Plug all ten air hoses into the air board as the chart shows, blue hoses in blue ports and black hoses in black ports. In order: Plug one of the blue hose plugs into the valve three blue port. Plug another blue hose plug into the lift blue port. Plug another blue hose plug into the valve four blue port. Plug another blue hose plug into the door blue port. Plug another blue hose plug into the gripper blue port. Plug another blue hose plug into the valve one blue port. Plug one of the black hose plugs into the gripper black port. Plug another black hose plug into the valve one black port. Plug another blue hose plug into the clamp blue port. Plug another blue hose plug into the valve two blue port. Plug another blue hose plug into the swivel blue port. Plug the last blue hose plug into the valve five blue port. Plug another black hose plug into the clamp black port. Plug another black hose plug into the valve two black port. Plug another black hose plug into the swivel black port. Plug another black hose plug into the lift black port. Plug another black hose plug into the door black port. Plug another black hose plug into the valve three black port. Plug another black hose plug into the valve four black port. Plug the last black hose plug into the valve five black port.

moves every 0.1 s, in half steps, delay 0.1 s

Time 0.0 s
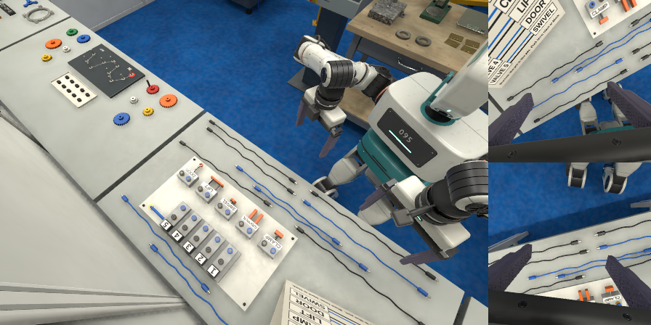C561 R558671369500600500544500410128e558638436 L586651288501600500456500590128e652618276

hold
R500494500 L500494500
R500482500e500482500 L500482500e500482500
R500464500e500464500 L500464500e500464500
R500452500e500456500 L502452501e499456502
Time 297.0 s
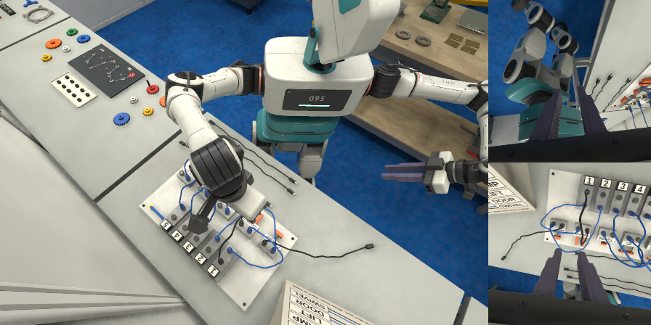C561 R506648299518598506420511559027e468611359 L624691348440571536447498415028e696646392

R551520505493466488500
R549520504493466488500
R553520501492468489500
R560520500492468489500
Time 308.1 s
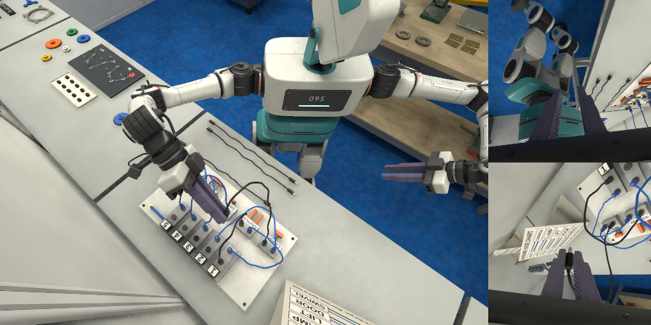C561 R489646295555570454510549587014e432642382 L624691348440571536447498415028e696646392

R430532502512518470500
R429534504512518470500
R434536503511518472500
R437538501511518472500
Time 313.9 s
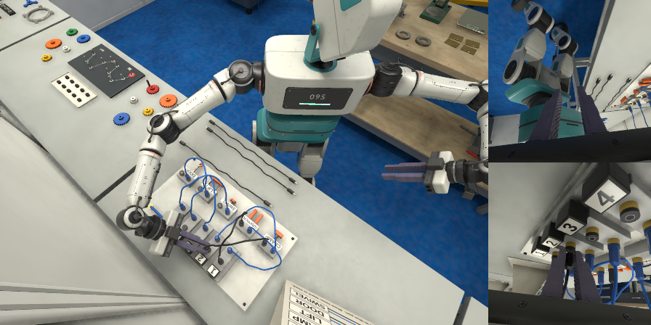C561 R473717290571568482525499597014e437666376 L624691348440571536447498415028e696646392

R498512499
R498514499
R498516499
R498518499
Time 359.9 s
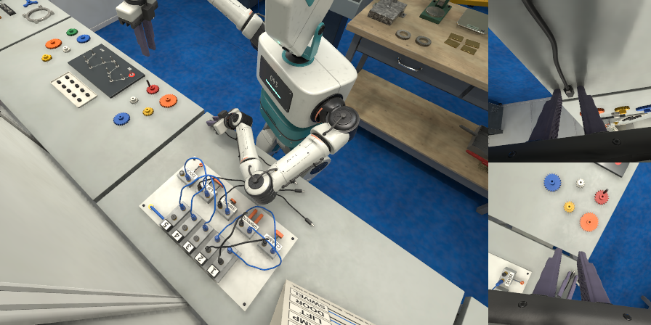C561 R421643442488599504539501592027e461610498 L464730436445564554430500428028e516676327

L500504500500500500473
hold
hold
hold
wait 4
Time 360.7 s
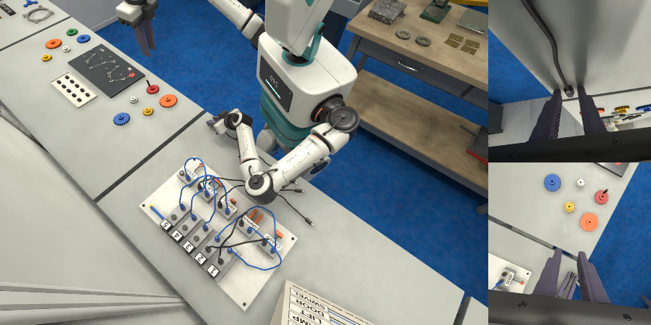C561 R421643442488599504540501592027e461610498 L464730436444563554430500428027e516676327

hold
hold
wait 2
L500498500e497492501
L499490497499500502500
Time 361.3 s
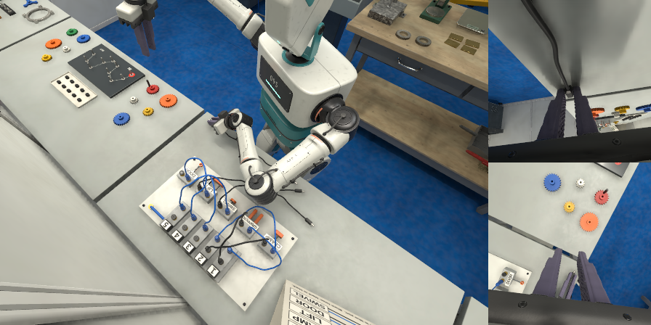C561 R421643442488599504540501592027e461610498 L465730436445564554430500428015e516676327

L492474489497502507500
L484460479492504512500
L475456464485502513500e494450486
L470462452480496515500
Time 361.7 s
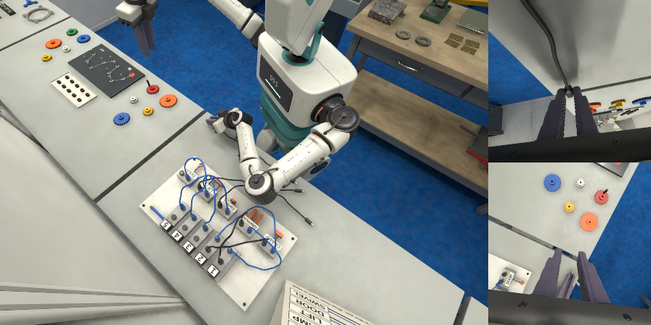C561 R421643442488599504540501592027e461610498 L463725434442562553429494429015e516671326

L468472451474490512500e487450505
L469480454472484507500
L473488456472478502500
L476492457474476499500
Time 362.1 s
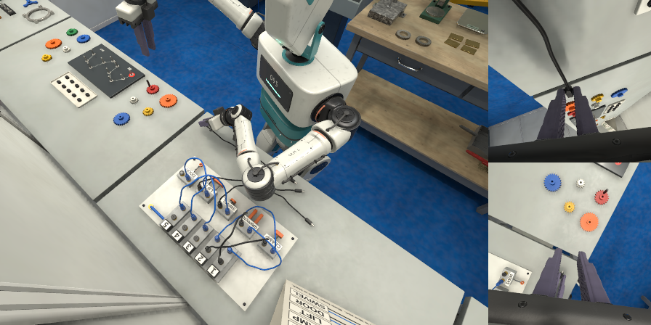C561 R421642442488599504540501592027e461609498 L456718423434566537435476428015e513660326

L479494456474476494500
L480496455473476491500e475462541
L482496455474476490500
L483498456477476487500
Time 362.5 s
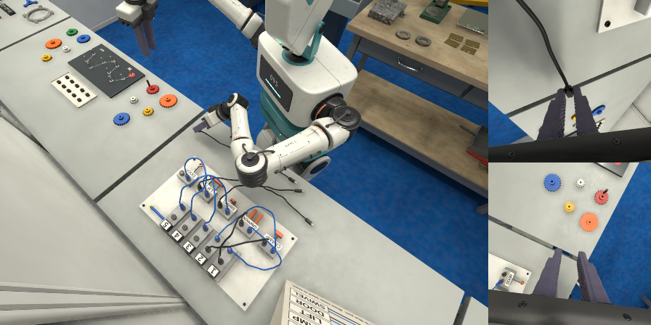C561 R421643442488599505540500592027e461610498 L451717413432573510448463423015e508653334

L486498455478476485500
L485496453477478482500
L488494452476482480500
L493492450477484478500
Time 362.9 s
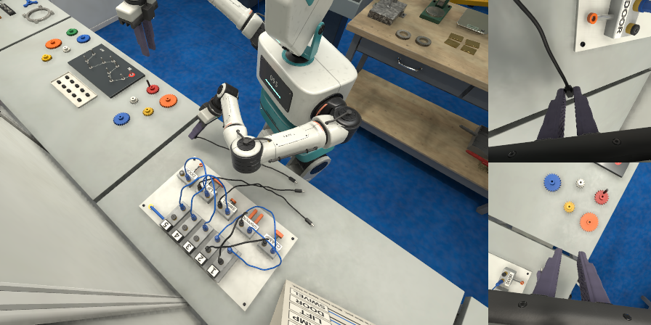C561 R421643442488599504539501592027e461610498 L448716403442580486457454422015e505648341

L496488449477486478500
L498484448478490476500
L506482452476494475500
L511482454476498475500
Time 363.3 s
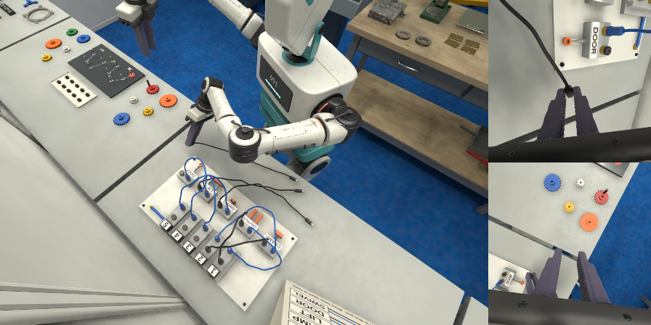C561 R421643442488599505540500592027e461610498 L447714392459585466456449426015e503644347

L514482458475502474500
L517484461474504476500
L519486465473506478500
L518488467472508480500e498478528
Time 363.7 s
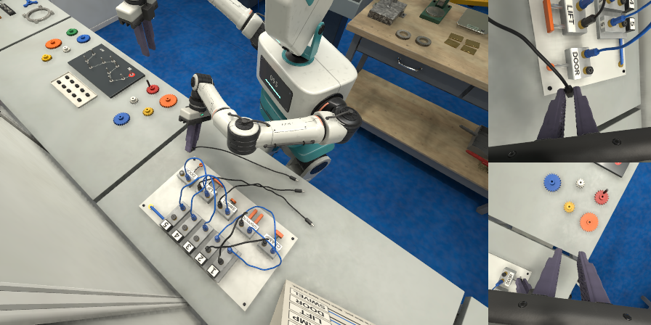C561 R421643442488599505539500592027e461610498 L450710382475583450445446437015e502641351

L518490471472510480500e500472533
L518490473472512480500
L516492477474514481500
L513496477477516482500
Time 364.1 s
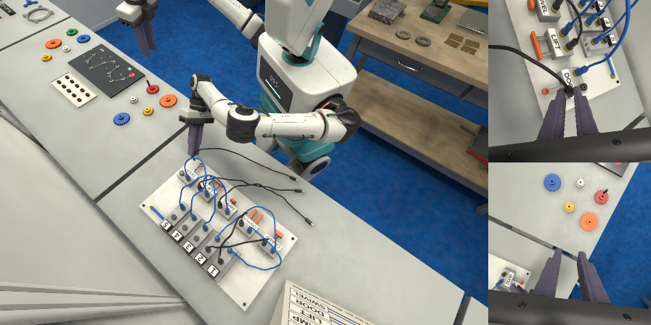C561 R421643442488599504539500592027e461610498 L454708375483574435432443454015e502636358

L506500478480518481500
L499502479483522481500
L495504482486524478500
L490506484491526478500
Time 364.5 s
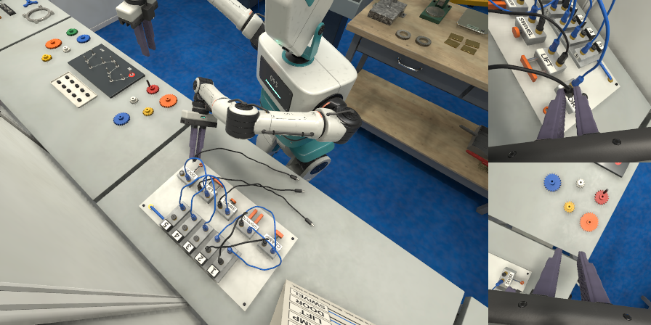C561 R421643442488599504539501592027e461610498 L455707371483565426419448473015e502636360

L483508485498526477500
L477508487501526474500
L475506488504526473500
L474504490504526473500
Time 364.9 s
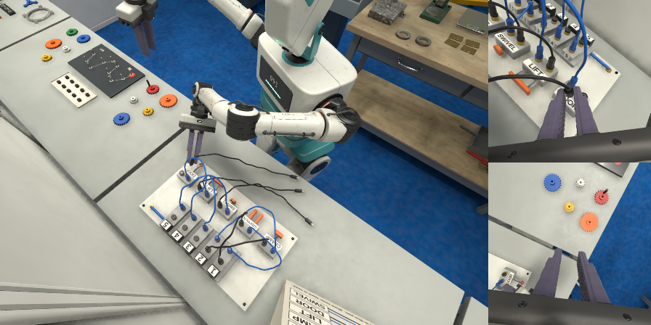C561 R421643442488599504539501592027e461610498 L452709367480566428407464492015e502635358

L474504490504524473500
L476504490504524473500
L477504493503524475500
L478506491502522477500
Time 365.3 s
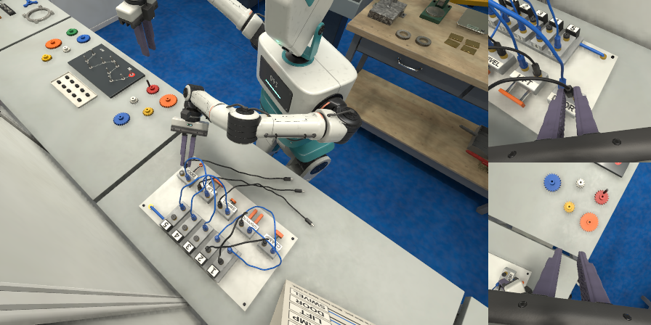C561 R421643442488599504539501592027e461610498 L446710365482573434402487512015e503635354

L481510493503518479500
L485512495503514486500
L492510498502508492500
L498508499
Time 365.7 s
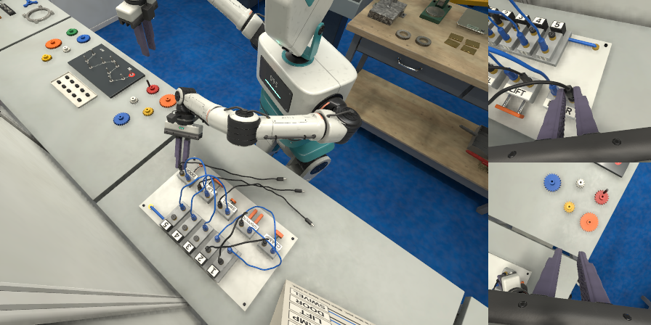C561 R421643442488599504540501592027e461610498 L442712364484577438403499523015e502637354

L500504500
hold
hold
hold
